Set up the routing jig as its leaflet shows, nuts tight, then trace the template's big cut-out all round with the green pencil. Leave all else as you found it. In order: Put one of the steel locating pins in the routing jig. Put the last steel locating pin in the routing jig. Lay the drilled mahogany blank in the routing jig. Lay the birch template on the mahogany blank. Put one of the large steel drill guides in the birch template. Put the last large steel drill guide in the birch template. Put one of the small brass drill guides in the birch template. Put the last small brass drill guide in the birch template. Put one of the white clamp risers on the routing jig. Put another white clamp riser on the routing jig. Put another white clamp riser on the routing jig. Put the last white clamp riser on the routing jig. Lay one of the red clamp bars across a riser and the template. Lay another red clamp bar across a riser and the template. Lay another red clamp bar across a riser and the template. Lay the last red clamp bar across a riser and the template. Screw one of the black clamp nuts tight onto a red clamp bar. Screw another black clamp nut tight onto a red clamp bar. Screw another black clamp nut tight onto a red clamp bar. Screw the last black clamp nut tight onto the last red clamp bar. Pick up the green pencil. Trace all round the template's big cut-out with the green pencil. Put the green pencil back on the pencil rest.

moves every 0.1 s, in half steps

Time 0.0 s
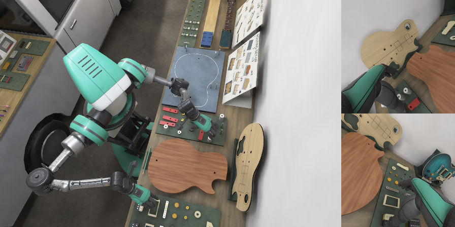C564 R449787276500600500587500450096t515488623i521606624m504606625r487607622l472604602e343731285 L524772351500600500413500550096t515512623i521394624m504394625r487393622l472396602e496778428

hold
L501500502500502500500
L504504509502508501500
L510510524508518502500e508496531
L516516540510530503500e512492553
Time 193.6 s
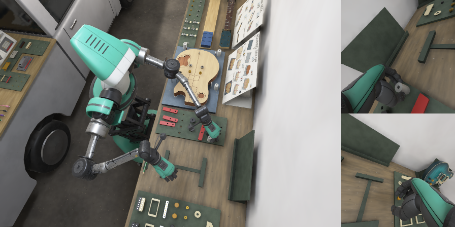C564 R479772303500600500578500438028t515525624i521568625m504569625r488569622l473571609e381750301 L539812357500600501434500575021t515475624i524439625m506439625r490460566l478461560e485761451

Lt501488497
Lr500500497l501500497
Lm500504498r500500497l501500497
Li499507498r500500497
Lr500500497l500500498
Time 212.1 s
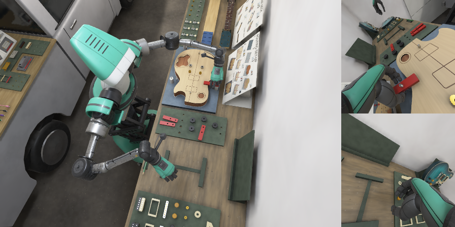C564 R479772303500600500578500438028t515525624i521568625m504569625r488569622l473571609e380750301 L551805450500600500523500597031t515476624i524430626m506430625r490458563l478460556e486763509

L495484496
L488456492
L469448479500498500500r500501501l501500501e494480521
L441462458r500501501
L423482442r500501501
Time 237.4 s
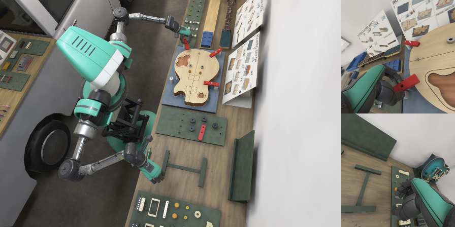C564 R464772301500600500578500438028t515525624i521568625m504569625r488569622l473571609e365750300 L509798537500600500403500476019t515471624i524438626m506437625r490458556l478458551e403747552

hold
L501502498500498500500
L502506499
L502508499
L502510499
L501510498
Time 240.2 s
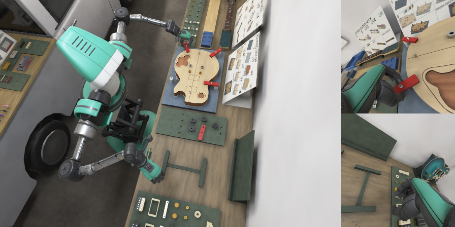C564 R464772301500600500578500437028t515525624i521568625m504569625r488569622l473571609e365750299 L509805537500600500403500475026t514475625i524434626m506434625r490457556l478458551e404747552

L500500500t501503500
Lt501501500r500502507l501502506
hold
Lr500500504l500500503
Lr500500502l500500502
Lr500500502l500500502
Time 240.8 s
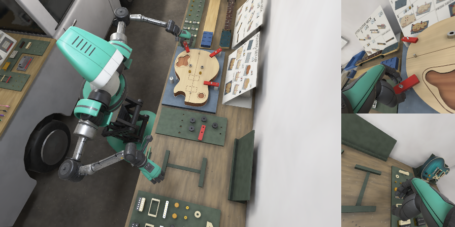C564 R464772301500600500578500438028t515525624i521568625m504569625r488569622l473571609e365750300 L509805537500600500403500475032t515477625i524430626m506430625r490459564l478460558e404747552

hold
L500482494r500500502
L502452486r500501501
L505444462500504500500
L511460426500508500500
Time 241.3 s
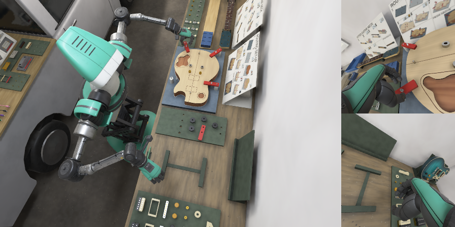C564 R464772301500600500578500438028t515525624i521568625m504569625r488569622l473571609e365750300 L510797533500600500403500476032t515477625i524430626m506430625r490460566l478461559e405747552

L512482401500510500500
L511496391500510500500
L509500390500510500500
L510500393500510500500
L511500395500510500500
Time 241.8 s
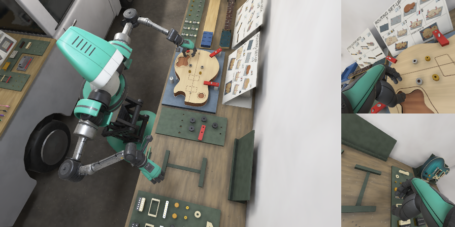C564 R464772301500600500578500438028t515525624i521568625m504569625r488569622l473571609e365750299 L513795504500600500401500485032t515477625i524430626m506430625r490460566l478461559e419749551

L512502393500512500500
L513500391500512500500
L513498391500510500500
L511498391500510500500e581516459
L509498390500510500500
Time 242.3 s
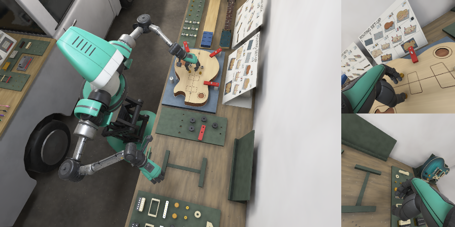C564 R464772301500600500578500437028t515525624i521568625m504569625r488569622l473571609e365750299 L517795471500600501400500496032t515477625i524430626m506430625r490460566l478461559e441755542

L509498390500510500500
L510500393498512499500
L512500393498512499500
L511500391500510500500e565506425
L511498391501510498500e561502418
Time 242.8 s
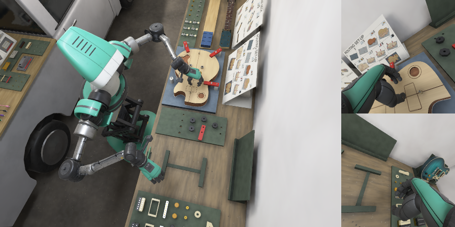C564 R464772301500600500578500437028t515525624i521568625m504569625r488569622l473571609e365750299 L520795441499600501400499506032t515477625i524430626m506430625r490460566l478461559e462758524

L509498388499512498500e554504414
L509502388498512499500e546504411
L513500391500510500500e539500409
L512500393500510500500e531500407
L512500393499510498500e524500409
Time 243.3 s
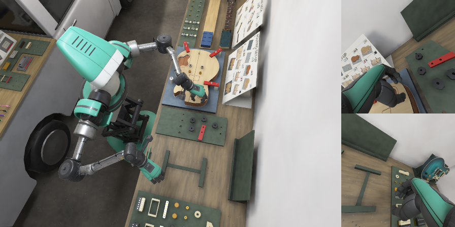C564 R464772301500600500578500438028t515525624i521568625m504569625r488569622l473571609e365750299 L523795411499600501401499517032t515477625i524430626m506430625r490460566l478461559e474759499

L512500393499510498500e518498407
L512500393498512499500e513494406
L512498393498512499500
L511502395499510498500
L511512405499510498500
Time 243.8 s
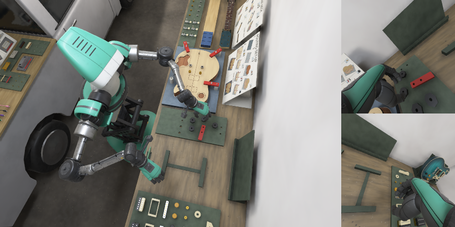C564 R464772300500600500578500437028t515525624i521568625m504569625r488569622l473571609e365750299 L526795384499600501403499526032t515477625i524430626m506430625r490460566l478461559e476757472

L507528425499508498500
L506542452
L505550474498502499500
L503540490
L501518498
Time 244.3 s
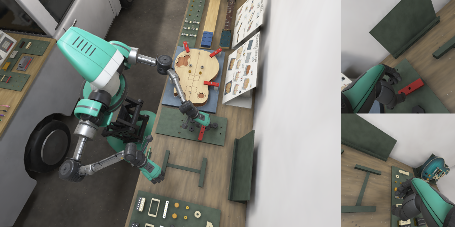C564 R464772301500600500578500438028t515525624i521568625m504569625r488569622l473571609e365750299 L527806372499600501405499530032t515477625i524430626m506430625r490460566l478461559e474761459

hold
L501500502
hold
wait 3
L499498502
hold
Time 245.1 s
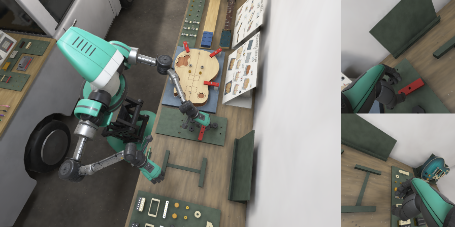C564 R464772300500600501578500437028t515525624i521568625m504569625r488569622l473571609e365750299 L528806372500600500404500530032t515477625i524430626m506430625r490460566l478461559e474762460

hold
hold
L498522499500502500500
L496544499500504500500e497516503
L498552501e497516503
L500544500500502500500
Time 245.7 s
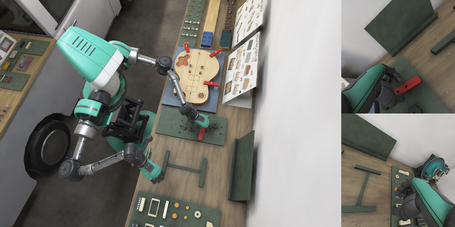C564 R464772300500600500578500438028t515525624i521568625m504569625r488569622l473571609e365750299 L527812372500600500405500531032t515477625i524430626m506430625r490460566l478461559e473764460

L500536500
L498526499
L498514499
L500504500
hold
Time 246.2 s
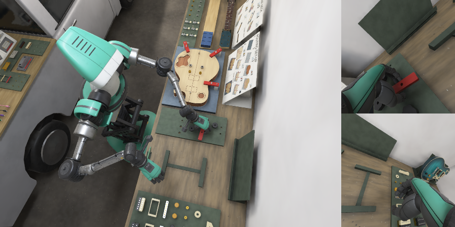C564 R464772301500600500578500438028t515525624i521568625m504569625r488569622l473571609e365750299 L527819372500600500405500532032t515477625i524430626m506430625r490460566l478461559e473767460

Li500500499
Lt500496500i500505500m500503500
L500502500t500493500i500506500m500505500
L502502499m500505500
Lt500493500i500507500m500506500
Lt500493499i500507499m500506499
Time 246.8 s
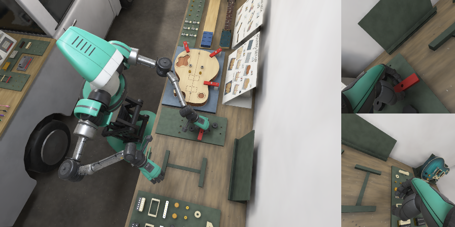C564 R464772301500600500578500437028t515525624i521568625m504569625r488569622l473571609e365750300 L527819372499600500405499532022t515473625i524436626m507436626r490460566l478461559e473767459

Lt500497499i500502499
L502504501t501490497i499504498m500502498
Lt502483495i498506498m499505498r500500497l500500498
Lt502477493i498509497m499507497l501500497
Lt502479494r500500497
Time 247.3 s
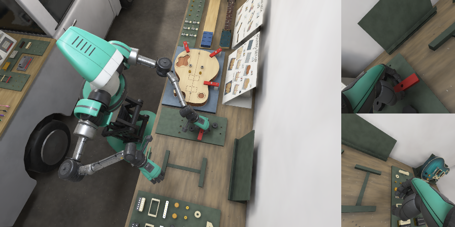C564 R464772301500600500578500437028t515525624i521568625m504569625r488569622l473571609e365750300 L527820372499600500405499532019t515471625i524437625m506437625r490460564l479461557e472767459

Li499510497r500500497l501499498
Lm500508497r500500497l501500498
Ll500500498
Lr500500497l500500498
hold
L502500501r500499497l500499498
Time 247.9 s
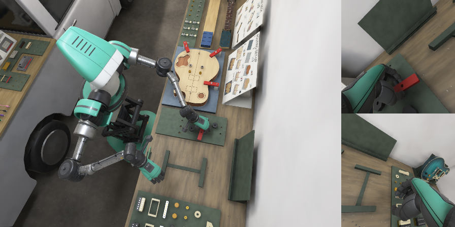C564 R464772301500600500578500438028t515525624i521568625m504569625r488569622l473571609e365750299 L527820372499600500405499532019t515471625i524438625m507437625r490460559l479460554e472767459

L502486501
L502468501
L500440500r499499499l500499499
L499418504
L495404511500496500500e509454513
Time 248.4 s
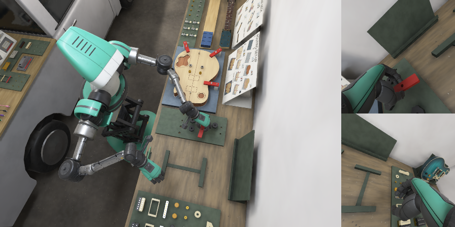C564 R464772300500600501578500438028t515525624i521568625m504569625r488569622l473571609e365750299 L528805372500600500405500531019t515471625i524437625m507437625r490459557l478458552e474763460

L487404523500488500500r500498499l500500499
L479432544500476500500
L474462561500468500500
L471482571500464500500
L469494572502462501500
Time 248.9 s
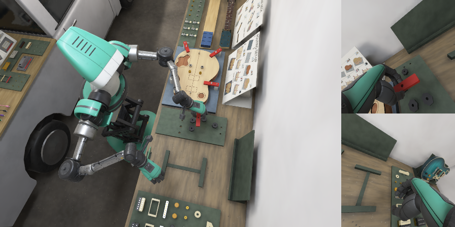C564 R464772301500600501578500438028t515525624i521568625m504569625r488569622l473571609e365750299 L521792386501600500400501506019t515471625i524437625m507437625r490457556l478459551e476756470

L471500573501462502500e504500543
L471500573501464502500e502500544
L470500575502464501500e500502542
L470502575502462501500e500502544
L471504573501462502500e499490539
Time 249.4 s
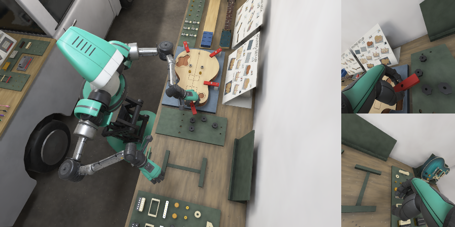C564 R464772301500600501578500438028t515525624i521568625m504569625r488569622l473571609e365750299 L513792406501600500404501472019t515471625i524437625m507437625r490457556l478459551e477757482

L471502571501462502500e499474541
L469502572502462501500e496464543
L467506572501462502500e494466542
L467502570501462502500e492462541
L469500572501462502500e490464543
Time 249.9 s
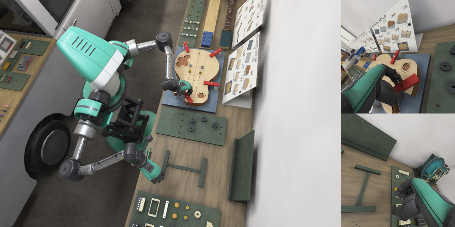C564 R464772301500600501578500437028t515525624i521568625m504569625r488569622l473571609e365750299 L504793425500600500420500440019t515471625i524437625m507437625r490457556l478459551e475748494

L469500572502464501500e487462538
L469500570502464501500e485462539
L469500570501462502500e483466539
L469500572499462502500e479468544
L469500572499462502500e478470541
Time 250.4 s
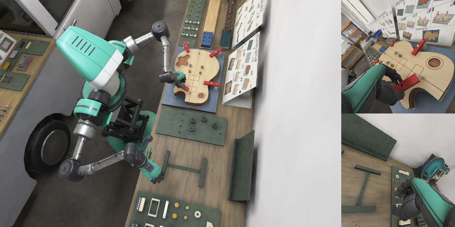C564 R464772301500600501578500438028t515525624i521568625m504569625r488569622l473571609e365750300 L496793444501600499444500417019t515471625i524437625m507437625r490457556l478459551e471739506

L470502575501462502500e477474543
L473498573501462502500e471476542
L472500569501462502500e472478540
L472506561502468501500e474488538
L477512550500474500500e479498531
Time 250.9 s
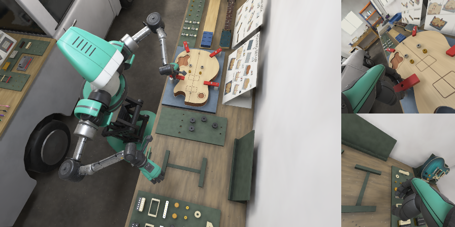C564 R464772301500600501578500438028t515525624i521568625m504569625r488569622l473571609e365751299 L488794462501600500474500404019t515471625i524437625m507437625r490457556l478459551e463733517

L487520530499484502500e487494517
L497526512t503481494i498510497m499509496e496488499
L499516502
hold
hold
hold
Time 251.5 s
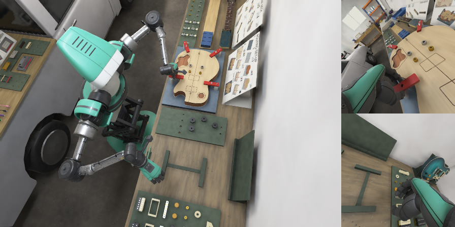C564 R464772300500600500578500438028t515525624i521568625m504569625r488569622l473571609e365750299 L487798465499600500478500402019t515471625i524437626m506437625r490457556l478459551e461732519

hold
L502504501
L501508502e499492498
L501510502e497484495
L499508502e499490498
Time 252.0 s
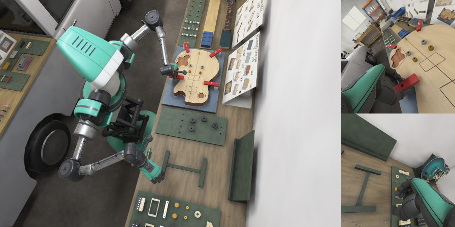C564 R464772301500600500578500438028t515525624i521568625m504569625r488569622l473571609e365750299 L487800465499600500478500402019t515471625i524437626m506437625r490457556l478459551e461730519

L499508502e501498498
L501508502
L500510500
L499512502
L499512502
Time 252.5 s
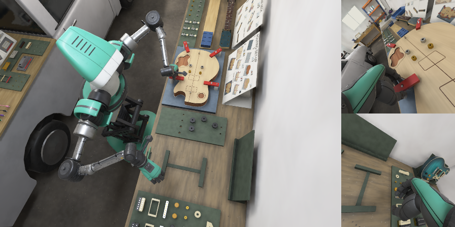C564 R464772300500600501578500438028t515525624i521568625m504569625r488569622l473571609e365750300 L487803466499600500478500402019t515471625i524438625m506437625r490457556l478459551e462731518

L500510500
L500508500
L499508502
hold
Lt502480494m500507497
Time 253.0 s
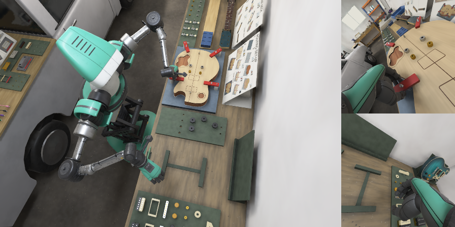C564 R464772300500600501578500437028t515525624i521568625m504569625r488569622l473571609e365750300 L487805465499600500478500402019t515471625i524438626m506437625r490457556l478459551e462732518

hold
hold
L500502500
L498502499
hold
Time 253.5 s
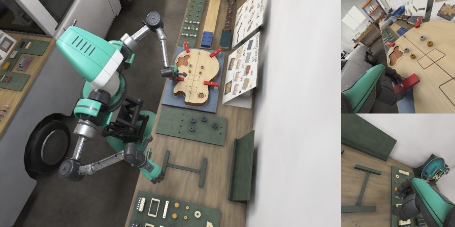C564 R464772300500600500578500438028t515525624i521568625m504569625r488569622l473571609e365750300 L487805465499600500478500402019t515471625i524438626m506437625r490457556l478459551e462732518

hold
L500500500
hold
Lt501485496i499507498m500506498
Lt500495499i500503499m500502499
Lt500501500i500499500m500499500
Lt500501500i500499500m500499500
Lt500502500i500498500m500498500
Lt500502500i500498500m500498500
Lt500505500i500493500m500494500r500501501l500501501
Lt500509500i499489500m500489500r500503503
Lt500511500i499487500m500487500r500502506l501502505
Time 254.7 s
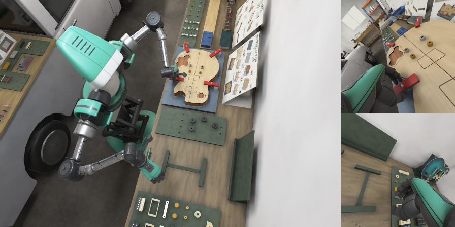C564 R464772301500600500578500438028t515525624i521568625m504569625r488569622l473571609e365750300 L487805465499600500478500402033t514478625i524430626m507430625r490459557l478459552e462732518

Lm500491500l501501504
hold
Lr500500502l500499503
Lr500500502l500500503
Lr500500502
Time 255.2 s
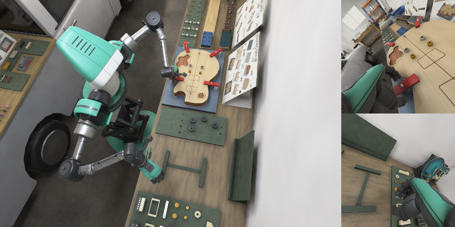C564 R464772301500600500578500438028t515525624i521568625m504569625r488569622l473571609e365750300 L487805465499600500478500402050t514486625i523421626m507421625r490460563l478460557e462732518

Lr500500502
Lr500500502l500500501
L500494500r500500502
L502470492500502500500l501500501
L506446481500508500500e496470484
L515452448500518500500e507452454
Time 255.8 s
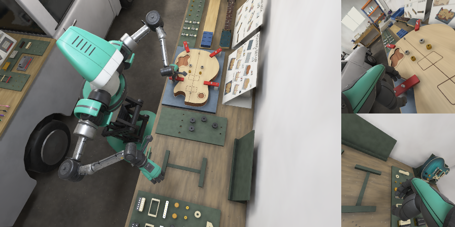C564 R464772301500600500578500437028t515525624i521568625m504569625r488569622l473571609e365750300 L488799464499600500476500403050t514486625i523421626m507421625r490460566l479460559e462729517

L525470414500528500500e522456425
L531484399501532498500e528472410
L532494395500534500500
L534498397500536500500
L535500400498536499500
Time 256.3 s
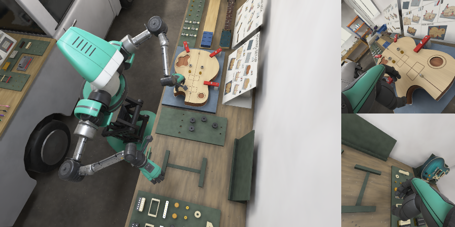C564 R464772300500600500578500437028t515525624i521568625m504569625r488569622l473571609e365750299 L495795440499600501451500413050t514486625i523421626m507421625r490460566l479460559e469722495

L536502398498536499500
L534502395498536499500e510506422
L536502396499534498500e503502424
L538504398499534498500e503514430
L537504400498536499500e506530435
